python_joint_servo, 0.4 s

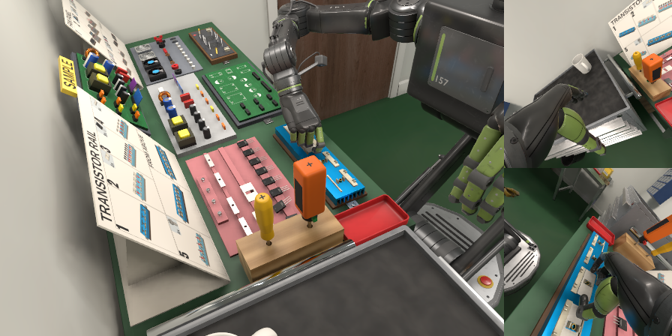R joints 75 62 -74 116 105 -64 -35, 392 -163 831, 1 0 -100, 10 99 0, 32, tips 17 15 108, 16 80 109, 6 44 65, -10 42 58, -22 41 52. L joints 100 50 -45 99 76 -115 39, 458 288 1124, 0 0 -100, -100 0 0, 96, tips 15 12 123, 21 -106 124, 4 -106 125, -13 -107 122, -28 -104 102. Torso joints 281. Base. Camera 814 425 1431, -30 -67 -68, -87 49 -10
right.servo_j([1.302, 1.079, -1.287, 2.026, 1.827, -1.112, -0.613])
right.gripper.move(0.032)
right.move_thumb(0.017, 0.015, 0.108)
right.move_index(0.016, 0.080, 0.109)
right.move_middle(0.006, 0.044, 0.065)
right.move_ring(-0.010, 0.042, 0.058)
right.move_little(-0.022, 0.041, 0.052)
left.servo_j([1.750, 0.878, -0.787, 1.722, 1.320, -2.009, 0.673])
left.gripper.move(0.096)
left.move_thumb(0.015, 0.012, 0.123)
left.move_index(0.021, -0.106, 0.124)
left.move_middle(0.004, -0.106, 0.125)
left.move_ring(-0.013, -0.107, 0.122)
left.move_little(-0.028, -0.104, 0.102)
torso.move(0.281)
base.move(0.000, 0.000, 0.000)

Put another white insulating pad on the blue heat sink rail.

right.servo_j([1.289, 1.087, -1.291, 2.034, 1.819, -1.101, -0.618])
right.gripper.move(0.029)
right.move_thumb(0.016, 0.017, 0.108)
right.move_index(0.016, 0.078, 0.109)
right.move_ring(-0.010, 0.041, 0.058)
right.move_little(-0.021, 0.041, 0.053)
left.servo_j([1.750, 0.878, -0.787, 1.723, 1.320, -2.010, 0.674])
